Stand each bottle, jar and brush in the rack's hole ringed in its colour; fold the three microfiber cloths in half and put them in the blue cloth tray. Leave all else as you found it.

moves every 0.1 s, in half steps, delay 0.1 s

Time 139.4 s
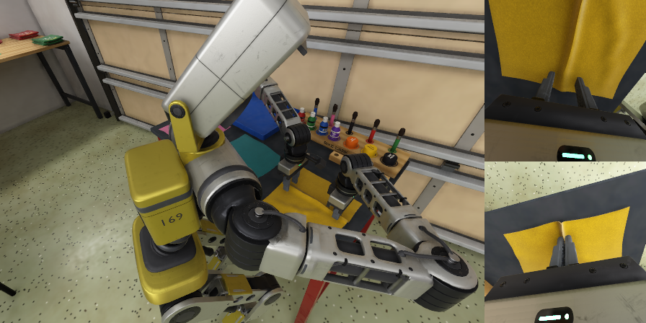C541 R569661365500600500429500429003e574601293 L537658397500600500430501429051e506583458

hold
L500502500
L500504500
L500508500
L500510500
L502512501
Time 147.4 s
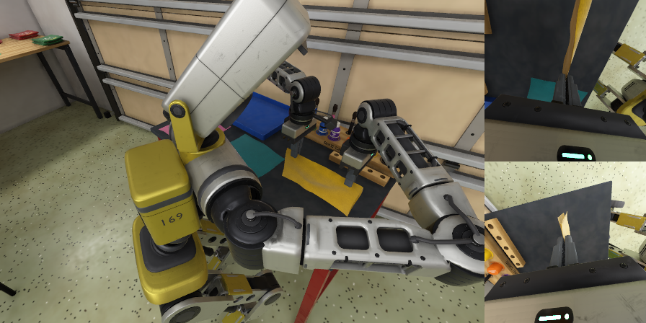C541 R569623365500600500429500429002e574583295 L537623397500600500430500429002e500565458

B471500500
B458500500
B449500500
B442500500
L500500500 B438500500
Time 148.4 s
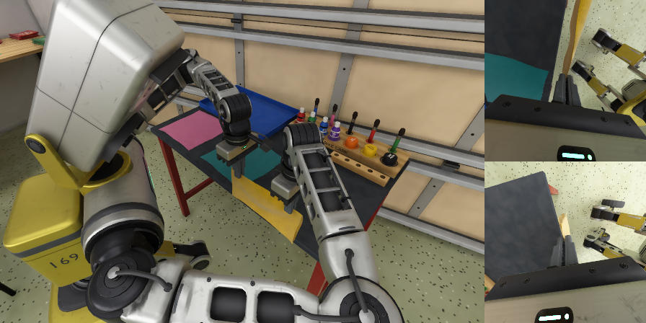C541 R523623343500600500429500429002e530583274 L491623375500600500430500429002e456565437

B479500500
B492500501
B500500504
B502500510
B500500518
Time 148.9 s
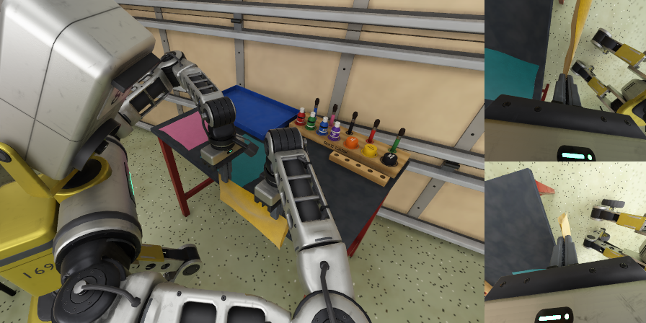C541 R516623340500600500430500429002e522583270 L484623372500600500430500428002e447565433

B499500525
B499500531
B500500538
R499500502 L499500502 B500500544
B500500550
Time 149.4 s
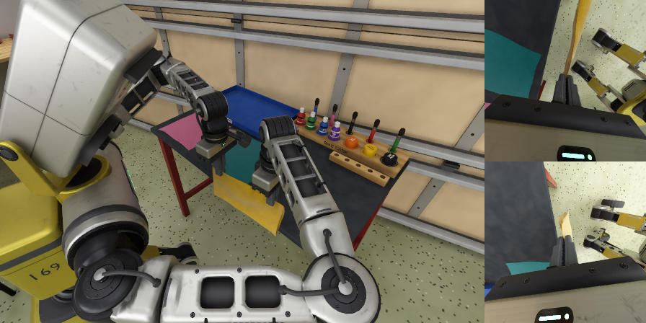C541 R514623352500600500438500421002e527583281 L478623380500600500439500421002e436565436

B500500556
B500500561
R502500501 B500500566
L500500500500498500500 B500500570
R499500502 B500500574
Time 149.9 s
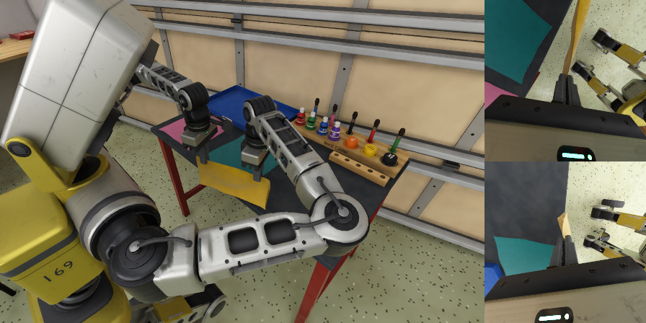C541 R506623374500600500458500409002e534583307 L464623393500600500458500409002e411565439

B500500577
B500500580
B500500582
B500500583
B500500584
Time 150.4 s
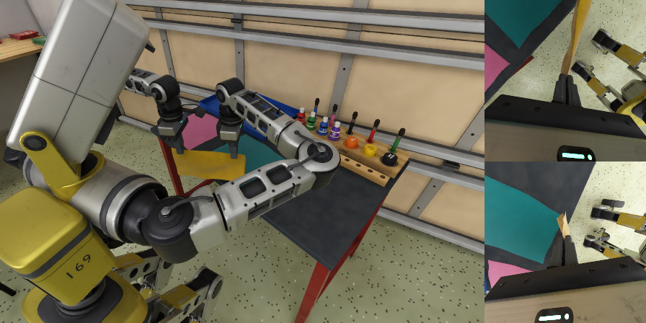C541 R487623399500600500486500401002e534583343 L442623406500600500487500401002e379565433

B500500585
B500500585
B500500584
B500500583
B500500581
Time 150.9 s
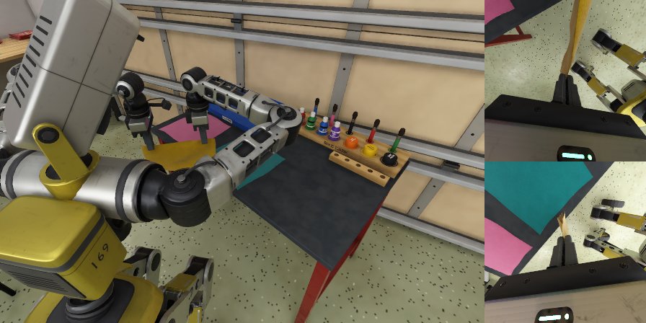C541 R460623419500600500518500402002e522583380 L415623411500600500519500402002e347565417

B500500578
B500500575
B500500572
B500500568
B500500563
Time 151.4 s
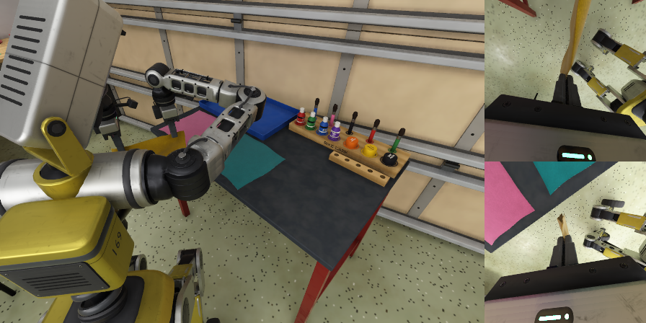C541 R432623429500600500545500411002e502583409 L391623408500600500546500411002e323565395

B500500558
B500500552
B500500546
R503500500 B500500540
B500500534
